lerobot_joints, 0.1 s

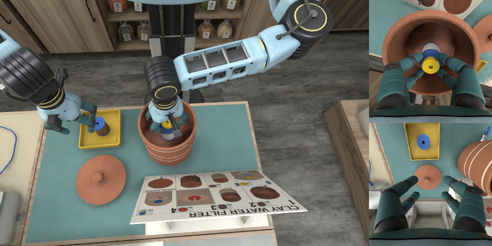R joints 72 64 -74 113 82 -92 -43, 440 -268 280, 0 0 -100, -1 100 0, 46, tips 19 -31 131, 19 32 131, -19 32 131, -19 -31 131. L joints 80 10 -93 89 -100 86 7, 427 -34 231, 0 1 -100, 30 -95 -1, 27, tips 18 22 131, 19 -22 131, -19 -22 131, -19 22 131. Torso joints 864. Base. Camera 686 -19 818, -40 5 -92, 7 100 3
{"right_j1.pos": 71.5, "right_j2.pos": 64.5, "right_j3.pos": -74.3, "right_j4.pos": 112.8, "right_j5.pos": 82.2, "right_j6.pos": -91.6, "right_j7.pos": -43.2, "right_grip.pos": 42, "right_thumb_x.pos": 18.8, "right_thumb_y.pos": -30.9, "right_thumb_z.pos": 131.2, "right_index_x.pos": 18.6, "right_index_y.pos": 31.7, "right_index_z.pos": 130.8, "right_middle_x.pos": -18.6, "right_middle_y.pos": 31.6, "right_middle_z.pos": 131.0, "right_ring_x.pos": -18.6, "right_ring_y.pos": -31.3, "right_ring_z.pos": 130.9, "left_j1.pos": 79.6, "left_j2.pos": 10.4, "left_j3.pos": -92.6, "left_j4.pos": 88.8, "left_j5.pos": -100.2, "left_j6.pos": 85.7, "left_j7.pos": 6.6, "left_grip.pos": 24, "left_thumb_x.pos": 18.4, "left_thumb_y.pos": 21.8, "left_thumb_z.pos": 130.9, "left_index_x.pos": 18.6, "left_index_y.pos": -21.6, "left_index_z.pos": 130.8, "left_middle_x.pos": -18.6, "left_middle_y.pos": -21.9, "left_middle_z.pos": 130.8, "left_ring_x.pos": -18.6, "left_ring_y.pos": 21.6, "left_ring_z.pos": 131.1, "t1.pos": 864.2, "forward.pos": 0.0, "left.pos": 0.0, "turn_left.pos": 0.0}

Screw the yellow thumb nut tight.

{"right_j1.pos": 71.5, "right_j2.pos": 64.5, "right_j3.pos": -74.3, "right_j4.pos": 112.8, "right_j5.pos": 82.2, "right_j6.pos": -91.6, "right_j7.pos": -43.2, "right_grip.pos": 41, "right_thumb_x.pos": 18.8, "right_thumb_y.pos": -31.5, "right_thumb_z.pos": 130.8, "right_index_x.pos": 18.6, "right_index_y.pos": 31.8, "right_index_z.pos": 130.7, "right_middle_x.pos": -18.6, "right_middle_y.pos": 31.4, "right_middle_z.pos": 131.0, "right_ring_x.pos": -18.6, "right_ring_y.pos": -31.1, "right_ring_z.pos": 131.0, "left_j1.pos": 78.0, "left_j2.pos": 10.6, "left_j3.pos": -90.8, "left_j4.pos": 88.8, "left_j5.pos": -101.5, "left_j6.pos": 87.1, "left_j7.pos": 42.3, "left_grip.pos": 25, "left_thumb_x.pos": 18.0, "left_thumb_y.pos": 22.3, "left_thumb_z.pos": 130.6, "left_index_x.pos": 18.6, "left_index_y.pos": -22.2, "left_index_z.pos": 130.8, "left_middle_x.pos": -18.6, "left_middle_y.pos": -22.7, "left_middle_z.pos": 131.3, "left_ring_x.pos": -18.6, "left_ring_y.pos": 22.0, "left_ring_z.pos": 131.4, "t1.pos": 864.2, "forward.pos": 0.1, "left.pos": 0.1, "turn_left.pos": 0.0}
